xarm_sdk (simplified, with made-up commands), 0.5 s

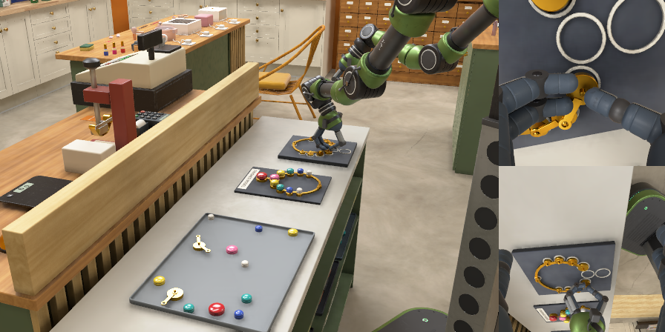R 700 -231 992, -14 22 -97, -84 -54 0, 126, tips 0 -75 146, 12 74 147, -12 74 147. L 554 14 849, 1 -2 -100, -98 -21 -1, 7, tips 0 11 128, 12 -12 129, -12 -14 130. Base. Camera -712 1380 1608, 72 -57 -41, -62 -79 0
right.set_servo_cartesian([700.1, -230.9, 992.3, 179.9, 15.1, -57.2])
right.set_gripper_position(850)
right.move_thumb(0.0, -74.9, 145.6)
right.move_index(11.5, 73.6, 146.7)
right.move_middle(-11.5, 73.6, 146.7)
left.set_servo_cartesian([554.1, 14.0, 848.9, -179.6, -1.4, -77.8])
left.set_gripper_position(44)
left.move_thumb(0.0, 10.8, 127.9)
left.move_index(11.5, -11.7, 129.5)
left.move_middle(-11.5, -14.1, 130.4)
base.move(0.0, 0.0, 0.0)

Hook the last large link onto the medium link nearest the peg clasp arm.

right.set_servo_cartesian([700.1, -230.7, 992.3, 179.9, 15.1, -57.2])
left.set_servo_cartesian([553.6, 13.8, 848.3, -179.7, -1.4, -77.7])
left.set_gripper_position(125)
left.move_thumb(0.0, 18.6, 128.9)
left.move_index(11.5, -17.4, 130.5)
left.move_middle(-11.5, -17.4, 130.1)
